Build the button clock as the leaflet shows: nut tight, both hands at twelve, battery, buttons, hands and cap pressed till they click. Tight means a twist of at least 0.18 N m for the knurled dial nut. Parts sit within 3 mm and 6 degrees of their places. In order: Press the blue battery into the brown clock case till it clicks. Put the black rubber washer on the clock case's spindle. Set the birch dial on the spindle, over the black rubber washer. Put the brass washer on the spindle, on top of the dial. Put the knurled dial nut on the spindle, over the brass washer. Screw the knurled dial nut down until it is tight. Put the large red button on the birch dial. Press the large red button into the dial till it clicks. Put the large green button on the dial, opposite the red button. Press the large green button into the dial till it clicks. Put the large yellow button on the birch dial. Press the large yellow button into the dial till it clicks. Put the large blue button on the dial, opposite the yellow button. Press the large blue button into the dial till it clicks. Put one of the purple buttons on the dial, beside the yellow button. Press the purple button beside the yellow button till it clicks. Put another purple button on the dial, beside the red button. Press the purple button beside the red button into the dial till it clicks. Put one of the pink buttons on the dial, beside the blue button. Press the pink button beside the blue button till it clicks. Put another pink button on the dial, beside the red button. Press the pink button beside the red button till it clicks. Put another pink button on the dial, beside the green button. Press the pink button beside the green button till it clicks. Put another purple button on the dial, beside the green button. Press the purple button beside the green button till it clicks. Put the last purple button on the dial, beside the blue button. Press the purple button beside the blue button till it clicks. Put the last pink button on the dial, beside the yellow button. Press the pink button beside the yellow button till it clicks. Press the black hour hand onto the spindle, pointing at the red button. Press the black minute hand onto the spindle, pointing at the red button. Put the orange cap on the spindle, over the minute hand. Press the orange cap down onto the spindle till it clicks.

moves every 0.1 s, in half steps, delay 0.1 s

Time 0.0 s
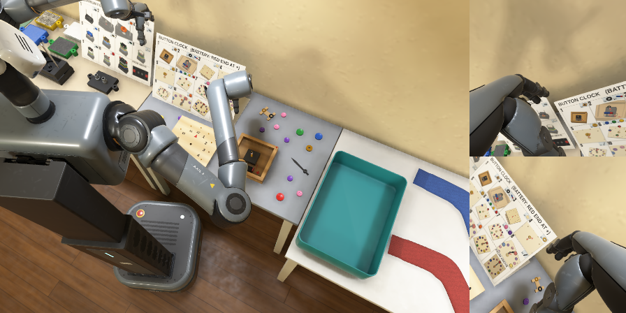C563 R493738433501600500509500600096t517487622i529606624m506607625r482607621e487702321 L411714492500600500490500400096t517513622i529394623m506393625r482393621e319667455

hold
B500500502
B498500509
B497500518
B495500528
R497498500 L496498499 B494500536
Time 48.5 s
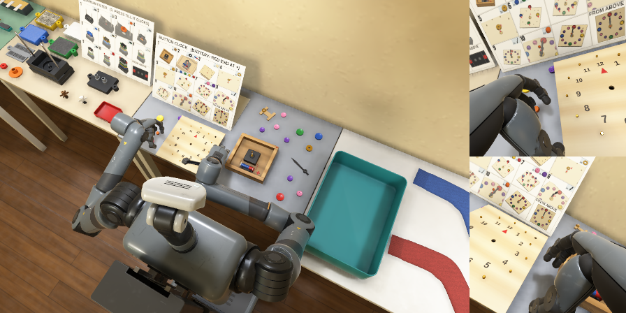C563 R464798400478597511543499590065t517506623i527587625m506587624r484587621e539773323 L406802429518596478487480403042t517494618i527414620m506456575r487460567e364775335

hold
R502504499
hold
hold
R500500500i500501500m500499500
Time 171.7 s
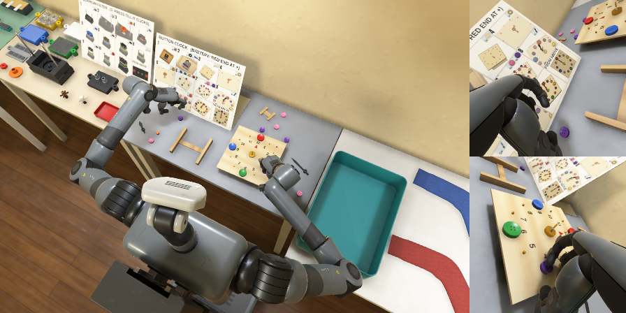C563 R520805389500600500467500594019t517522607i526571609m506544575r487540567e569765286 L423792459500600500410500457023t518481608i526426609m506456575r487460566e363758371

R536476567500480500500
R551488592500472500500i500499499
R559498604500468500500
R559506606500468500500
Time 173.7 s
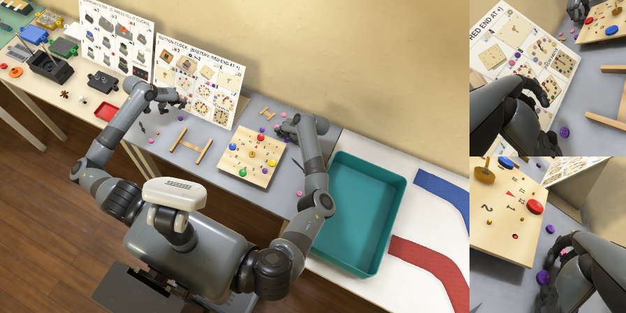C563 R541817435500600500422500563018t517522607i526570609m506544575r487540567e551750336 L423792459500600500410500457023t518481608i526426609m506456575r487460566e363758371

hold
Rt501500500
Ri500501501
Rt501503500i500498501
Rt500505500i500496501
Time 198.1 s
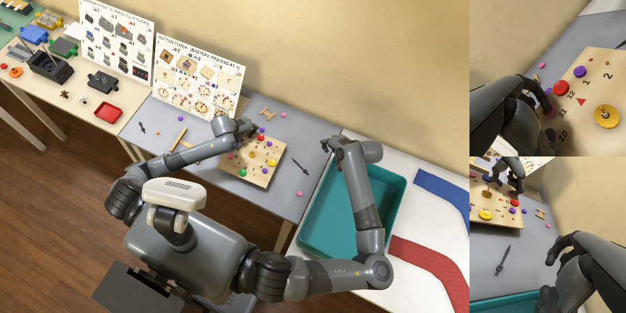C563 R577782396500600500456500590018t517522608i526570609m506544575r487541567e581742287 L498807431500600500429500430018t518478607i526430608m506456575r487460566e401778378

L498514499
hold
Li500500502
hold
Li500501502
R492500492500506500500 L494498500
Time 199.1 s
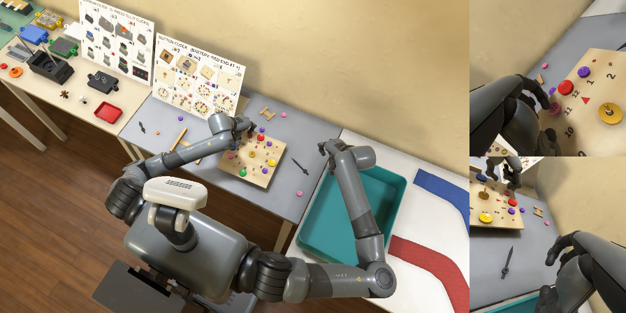C563 R570783389501600500474501597018t517522608i526570609m506544575r487541567e581740274 L494799432500600500429500430018t518477607i526430610m506456575r487460566e397775380

R417562427500570500500 L398440527500498500500
R433586443501570502500 L381470536
R455604462502566501500 L376490539
R473600476500554500500 L376502539
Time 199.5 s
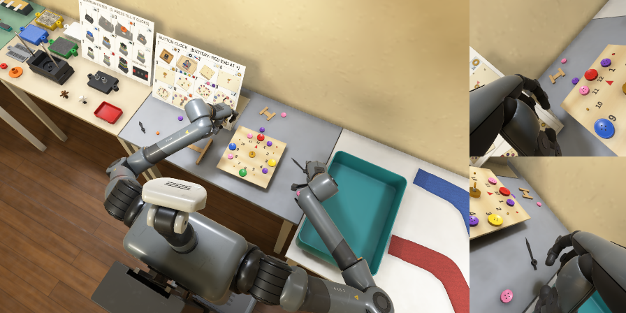C563 R555797374500600500525500597018t517522608i526570609m506544575r487541567e574753263 L471788439500600500430501429018t518477607i526430609m506456575r487460566e381771376

R483578484499538498500 L379506536
R492548492499522498500 L398514529501498502500
R495522497500510500500 L433524520
L464524512
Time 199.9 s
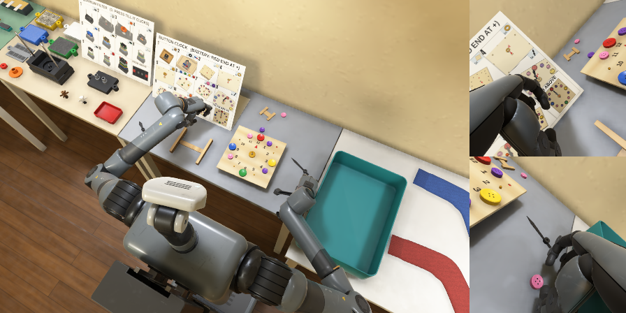C563 R551811372500600501548499588018t517522608i526570609m506544575r487541567e568763263 L447790445500600500430500429018t518477607i526430609m506456575r487460566e369768368

R502502499
L498502501
hold
hold
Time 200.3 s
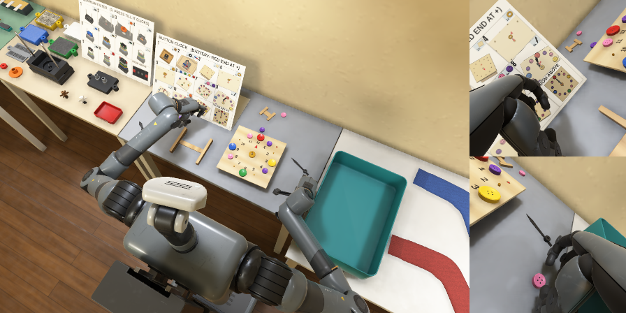C563 R551812372500600501549500587018t517522608i526570609m506544575r487541567e568763263 L444792446500600500430500429018t518477607i526430609m506456575r487460566e368768367

R502516501
R504532501
R502536499
R500530500
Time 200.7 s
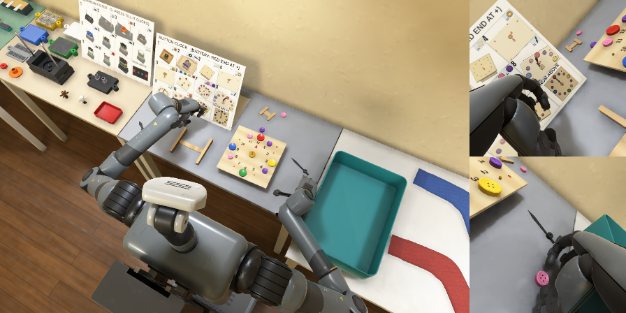C563 R552816372500600500549500587018t517522608i526570609m506544575r487541567e567764263 L445792446499600500430500428018t518477607i526430609m506456575r487460566e369768367

R500516500
hold
hold
R500502500498500501500t500502500i500498500
Rt500504500i499495500
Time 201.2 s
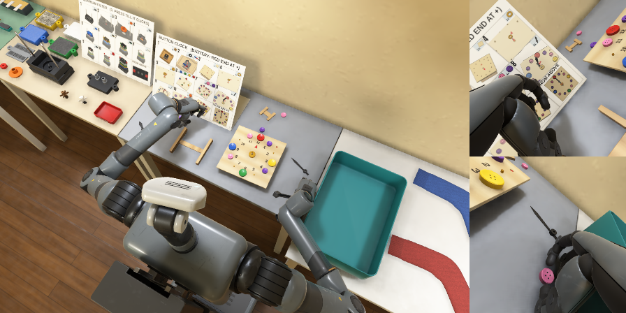C563 R552818372500600501549499587018t517522607i526570609m506544575r487541567e566765262 L444792446499600500430500428018t518477607i526430609m506456575r487460566e369768367

hold
Rt500504500i499496500
R502500499i499496500
Ri499496500
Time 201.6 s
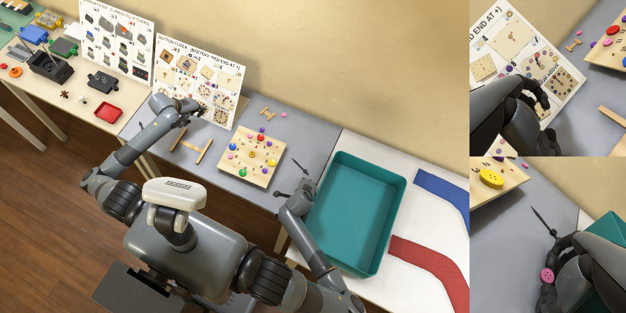C563 R552818372500600500549500587012t517527607i526565608m506544575r487541567e566765263 L444792446499600500430500428018t518477607i526430609m506456575r487460566e369768367

R500500500i500498500
Rt500500499m500500499
Rt501502499i500498499m500500497r500500497
R500500500t501503499
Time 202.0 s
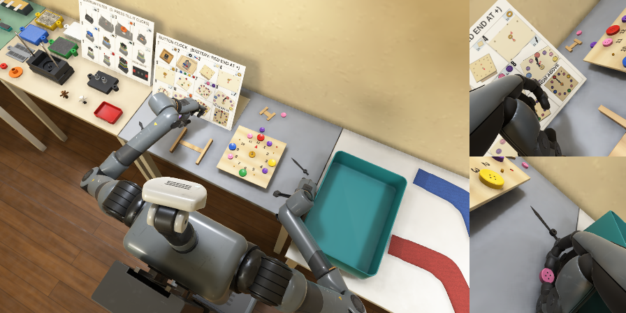C563 R552818372500600500549500587010t517527607i525563609m506544574r487541566e567765263 L445792446499600500430500428018t518477607i526430609m506456575r487460566e369768367

Rt501504499i500496498m500500497r500500497
Rt500504499i499495498m500500497r500500497
Rm500500497r500500497
R500498500m500500497r500500497
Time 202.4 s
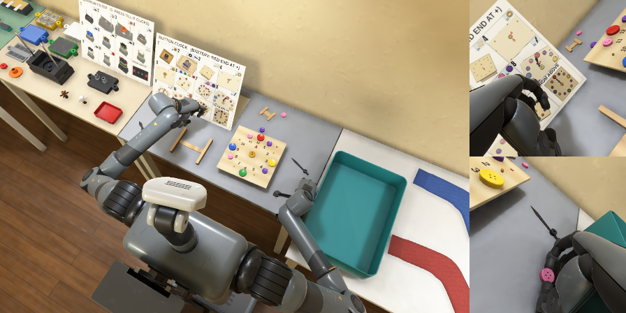C563 R552818372500600500549500587009t517528607i525562608m506544570r487541562e567765263 L445792446499600500430500428018t518477607i526430609m506456575r487460566e369768367

Rm500500497r500500497
Rm500500497
Rm500500497r500501497
hold
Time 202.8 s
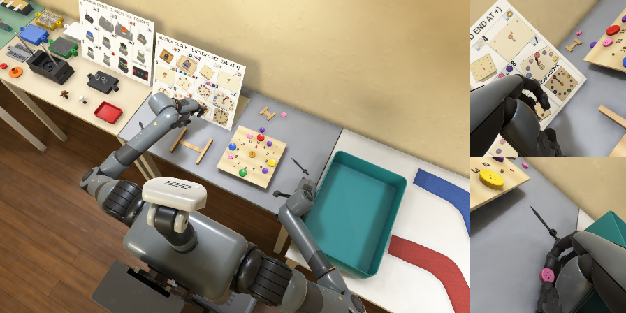C563 R552818372500600500549500587009t517528607i525562608m506544567r487541559e567765263 L445792446499600500430500428018t518477607i526430609m506456575r487460566e369768367

Rm500500497
R500496500m500501498r500501499
R494478502500496500500
R485458504500492500500
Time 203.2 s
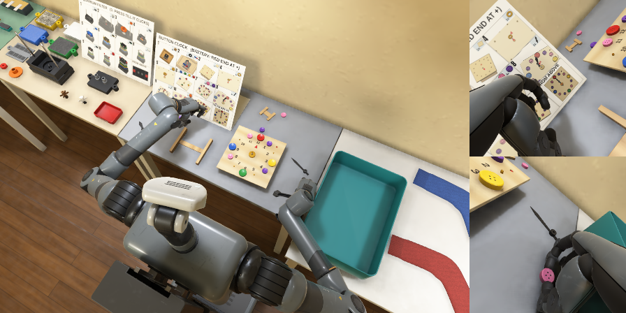C563 R552817372500600500549500587009t517528607i525562608m506545564r487542557e567765263 L445792446499600500430500428018t518477607i526430609m506456575r487460566e369768367

R468434513500484500500
R449420520500478500500
R423436529500472500500e514496552
R400462537500466500500
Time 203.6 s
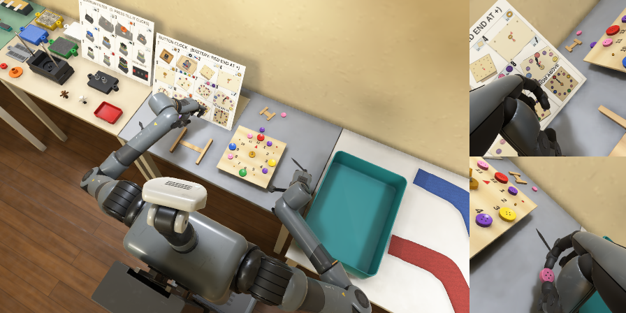C563 R540802376500600500533500594009t517529607i525562608m506545564r486542557e570763270 L445792446499600500430500428018t518477607i526430609m506456575r487460566e369768367

R391482541498464501500
R387496542498466501500
R392506539500468500500
R401510534501470502500
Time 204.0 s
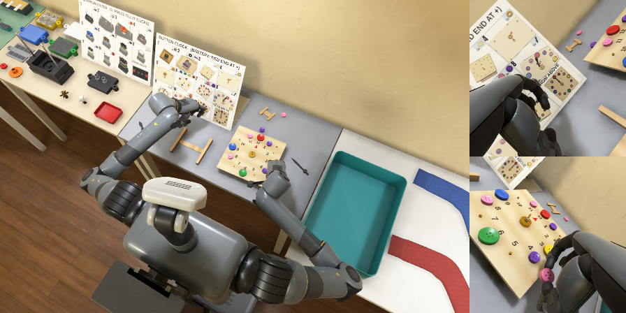C563 R516800385501600500508500600009t517529607i525562608m506545564r486542557e566769287 L445792446499600500430500428018t518477607i526430609m506456575r487460566e369768367

R430518525501478502500e483510546
R458524515501484502500
R481518507
hold
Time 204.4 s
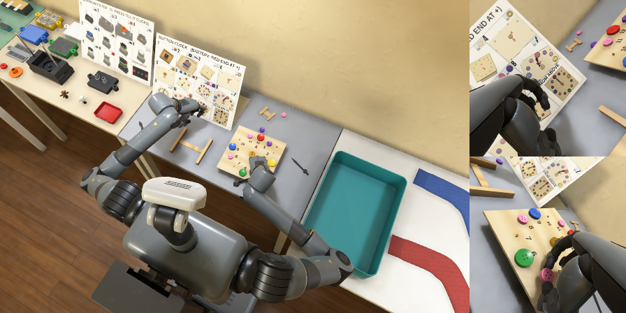C563 R505804389500600499495501600009t517529607i525562608m506545564r486542557e564770294 L444792446499600500430500428018t518477607i526430609m506456575r487460566e368768367

hold
hold
hold
R505506503
R509514504
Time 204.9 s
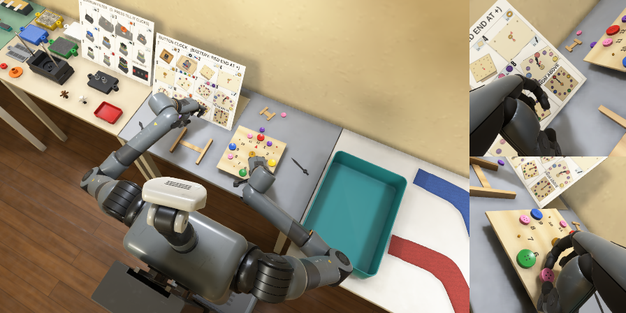C563 R505804389500600500495500600009t517529607i525562608m506545564r486542557e563771294 L445792446499600500430500428018t518477607i526430609m506456575r487460566e369768367

R507516502
R502512501
hold
R500502500
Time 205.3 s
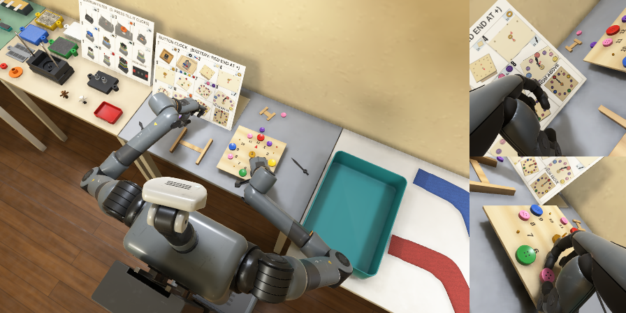C563 R507807389500600500495500600009t517529607i525562608m506545564r486542557e563771293 L445792446499600500430500428018t518477607i526430609m506456575r487460566e369768367

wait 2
Rt501503499i500497499
Rt500501500i500499500
Rt500499500i500501500
Rt500498500i500501500
Rt500497500i500502499
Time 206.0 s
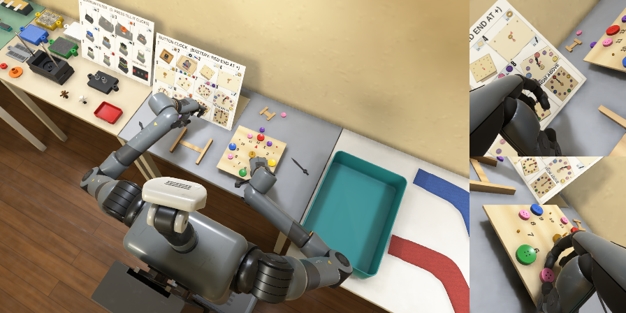C563 R507807390500600500495500600011t517527607i525564609m506545564r486542557e563771293 L445792446499600500430500428018t518477607i526430609m506456575r487460566e369768367

Rt500497500i500502500
Rt500495500i500506500m500500502r500499502
Rt500497500m500499505r500499505
Rm500498507r500498506
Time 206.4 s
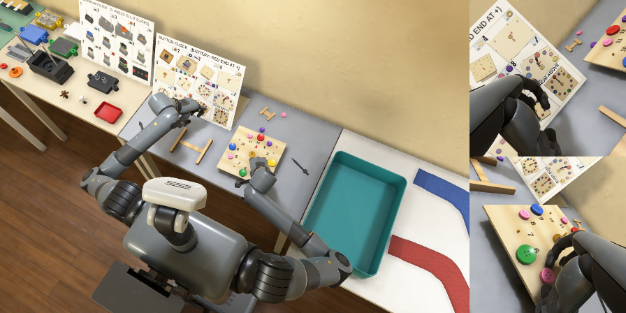C563 R507807390500600500495500600018t516523607i526569609m506545566r487541559e563771293 L445792446499600500430500428018t518477607i526430609m506456575r487460566e369768367

Rt501500500m500499507r500499506
R500498500m500500506r500499505
R500490500
R501482498m500500503r500500502
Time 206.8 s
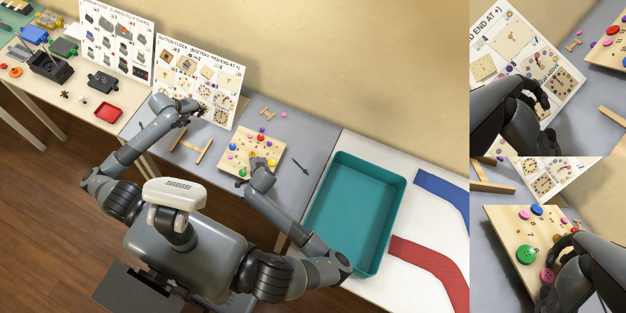C563 R507806390500600500495500600018t517523607i526570609m506544573r487540565e563771293 L445792446499600500430500428018t518477607i526430609m506456575r487460566e369768367

R502484485
R504492474m500500501r500500501
R504500474
R504506482
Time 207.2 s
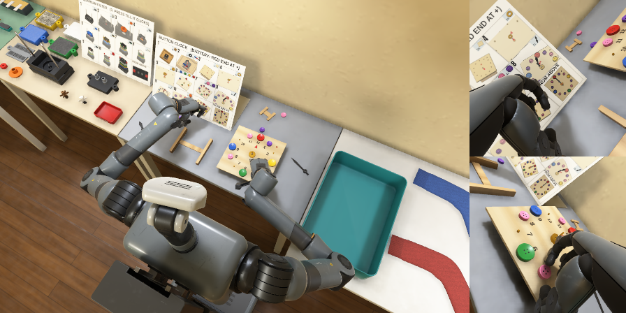C563 R507804385500600500495500600018t517523607i526570609m506543575r487540567e565770290 L445792446499600500430500428018t518477607i526430609m506456575r487460566e369768367

R500510494
R499512498
R499510498
Ri500501501
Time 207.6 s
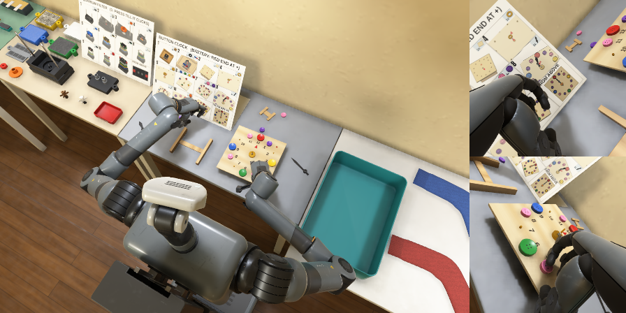C563 R508806385500600500495500600018t517523607i526570608m506543575r487540567e565770288 L445792446499600500430500428018t518477607i526430609m506456575r487460566e369768367

Ri500501502
hold
R501504498 L499502502500502500500
R506486498i500501502 L494506508499514498500
R513462503499504498500i500501502 L487514514500530500500
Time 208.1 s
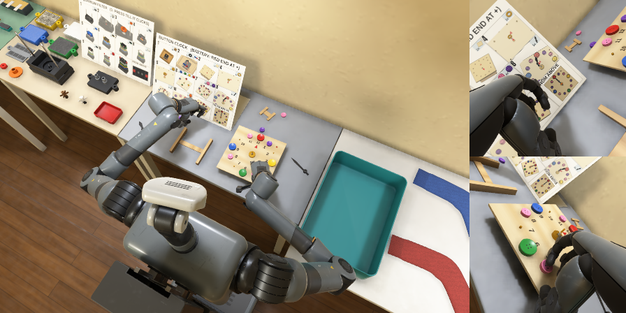C563 R508804384500600500496500600018t517523607i526571609m506543575r487540567e565770288 L444793447500600500427500432018t518477607i526430609m506456575r487460566e368767367

R522428507500506500500 L477526523500550500500
R536404509500508500500i500499499 L467532531500566500500
R557400512500510500500 L462536537500576500500
R578412515500512500500 L462538537500580500500
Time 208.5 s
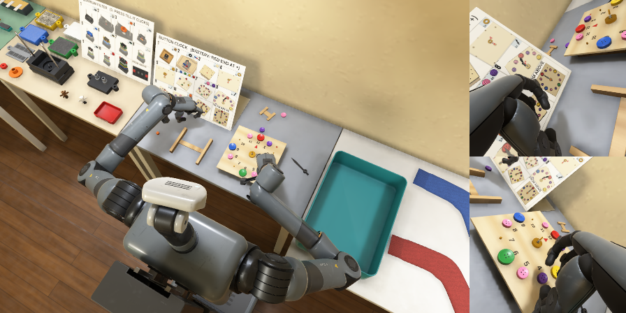C563 R516786386500600501501499600018t517523607i526570609m506543575r487540567e569764291 L437800453499600500404499471018t518477607i526430609m506456575r487460566e368762374

R598440518498514499500 L465538538500582500500
R613466520499514498500 L464538536500582500500
R621486520500512500500 L466540536502578499500
R623496519500512500500 L467538531502570499500
